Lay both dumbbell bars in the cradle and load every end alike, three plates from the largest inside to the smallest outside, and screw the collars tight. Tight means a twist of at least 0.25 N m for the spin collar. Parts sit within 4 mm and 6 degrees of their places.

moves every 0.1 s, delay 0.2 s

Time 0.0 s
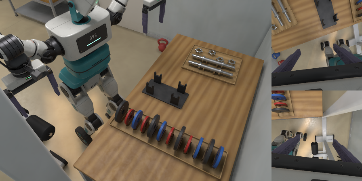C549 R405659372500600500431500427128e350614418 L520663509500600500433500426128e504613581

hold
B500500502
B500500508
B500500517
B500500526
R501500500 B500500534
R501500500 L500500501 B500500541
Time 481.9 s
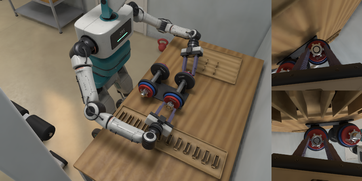C549 R539725417543525587419469549055e446707397 L574725474481544412572446457056e544715591

R500499500507500511500 L501499500493500489500
R500499500505500507500 L501499500495500493500
R500499500502500504500 L501499500497500497500
R500499500501500501500 L500500500499500499500
hold
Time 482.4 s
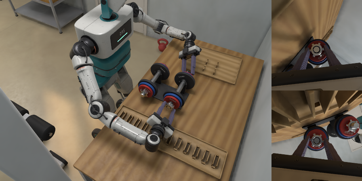C549 R539725417538523589426450545055e451705398 L574725474488538408562430463056e539719594

hold
R500499500500500500515 L501500500500500500515
hold
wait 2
R500501500500500499500 L499500500500500501500
R500501501498500496500 L501500503502500504500
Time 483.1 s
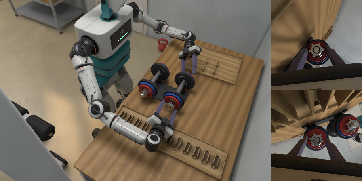C549 R539724417538523589426450545070e451705398 L575725474488537408561430464071e539719594

R501501502496500493500 L502500505504500507500
R501501501494500490500 L502500503506500511500
R501500501492500487500 L501501501508500513500
R500500500491500486500e486503496 L499500500509500514500
R500500499492500485500e486503497 L499500501509500515500
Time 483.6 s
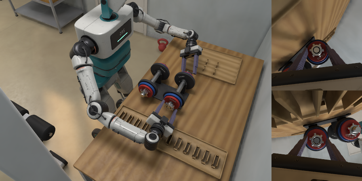C549 R540725418542525587419466548070e447707398 L575725476482543412571444458071e543716592

R500501499492500485500e488504499 L500500501509500515500
R500500500492500485500 L499500500509500514500
R500500500492500486500 L499500500509500514500
R500500499492500486500 L500501500509500514500
R500500499491500486500 L500500500508500514500
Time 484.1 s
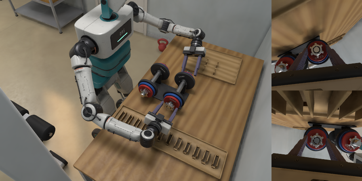C549 R540725417549526583414498551070e441709397 L575725476468551420583474451071e549711584

R500500500491500486500 L500500500508500514500
R500500500492500485500 L499500500509500514500
R501500500492500485500 L499500500509500514500
R501500500492500486500 L499500500509500514500
R501500500492500487500 L500500500508500513500
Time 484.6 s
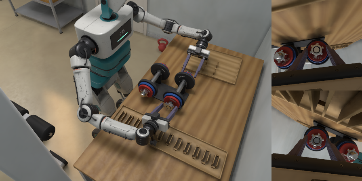C549 R540725417557524579418531549070e435712398 L575725476454553429586507449071e554707575

R500500500494500489500 L499500500506500511500
R500500499496500492500 L499500500505500508500
R500500500498500496500
hold
hold
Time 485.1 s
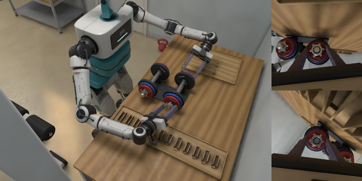C549 R540725417561522576426550545070e432715399 L575725476444551435583527451071e556704568

R500500500500500500460 L501500500500500500460
R500500500500500500460 L501500500500500500460
R500500500500500500460 L500500500500500500460
R500500500500500500460
R500500500500500500490 L500500500500500500460
R500500500500500500490 L500500500500500500490
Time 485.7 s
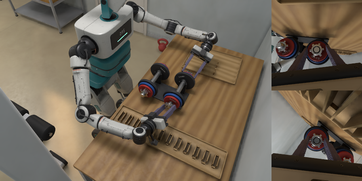C549 R540725417561522576426550545055e432715399 L575725476444551435583527451057e557703568

R500500500500500501490 L500500500499500499490
R500500500502500504500 L500500500498500496490
R500500500504500507500 L500500499496500493500
R500500500506500511500 L500500499494500490500
R500500500508500513500 L501500499492500487500
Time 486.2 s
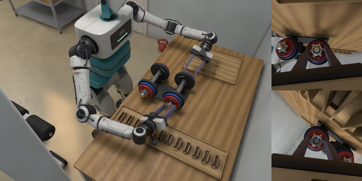C549 R540725417560523577424546546055e433714399 L575725476446552433584523450055e556704571

R500500500508500514500 L501500499491500486500
R500500500509500515500 L501500499491500486500
R500500500509500515500 L501500499491500486500
R500500500508500514500 L501500499491500486500
R500500500508500514500 L501500499491500486500
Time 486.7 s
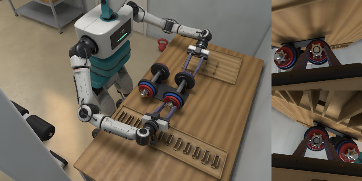C549 R540725417553525581416517551055e438711397 L575725476460553425586493449055e552708580

R499500500509500514500 L501500499491500486500
R499500500509500515500 L501500499491500486500
R499500500509500515500 L501500499491500486500
R499500500508500514500 L501500499491500486500
R499500500508500514500 L501499499491500486500
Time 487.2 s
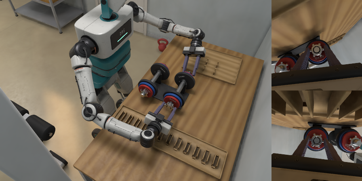C549 R540725418546525585415484551055e444708397 L575725476474549417579461453055e547713589

R499500500509500514500 L501499499491500486500
R499500500508500514500 L501499499491500487500
R499500500506500511500 L501499499493500489500
R499500499504500508500 L501499499495500493500
R499500499502500504500 L501499499497499496500
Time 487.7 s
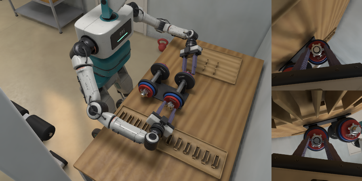C549 R540725418540523589423455546055e450706398 L575725475486540409565435461055e541717594

L501499499499499499500
hold
hold
R499500499500500500515 L501500499500500500515
hold
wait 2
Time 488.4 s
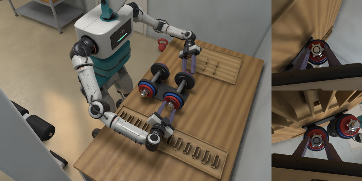C549 R540725418539522589426449545055e451705398 L575725475488538408561430463055e540718595

hold
hold
L499500500
hold
R501500501499500499500 L499500500500500501500
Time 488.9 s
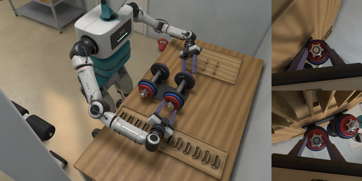C549 R539725417539522589426450545070e451705398 L575725475488537408561430463070e540718595

R501500501498500496500e497498498 L499501500502500504500
R501500501496500493500e494499497 L500501500504500507500
R500500500494500489500 L500501500506500511500
R500501500492500487500 L500501500508500514500
R500500499491500486500 L500500500509500514500
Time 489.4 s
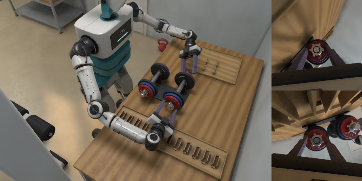C549 R540724418540523588422458547070e448705397 L575725475485540410567436461070e542716593

R500500500492500485500 L500500501509500514500
R500500500492500486500 L499500501509500514500
R501500500492500486500 L499500500509500514500
R501500499492500485500 L500500500509500514500
R501500499491500485500 L499501500509500514500
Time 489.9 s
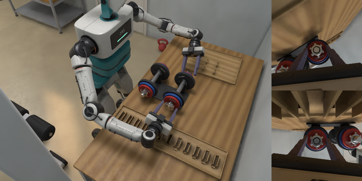C549 R540725418547526584415489551070e442708397 L575725475473549417580465452070e549711586

R500500499491500486500 L499500500508500514500
R500500500492500486500 L500500500508500515500
R500500500492500486500 L500500500509500515500
R500500500492500486500 L499500500509500514500
R500500500492500485500 L499500500509500513500
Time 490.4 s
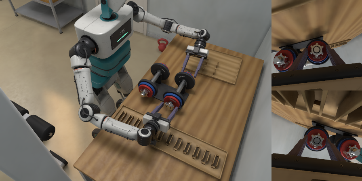C549 R540725418555525580416521550070e436712398 L575725475458552426586497449070e554707577

R500500500492500486500 L499500501508500513500
R500500500493500489500 L499500500506500511500
R500500500496500493500 L500501500505500507500
R501500500498500496500 L500500500503500504500
hold
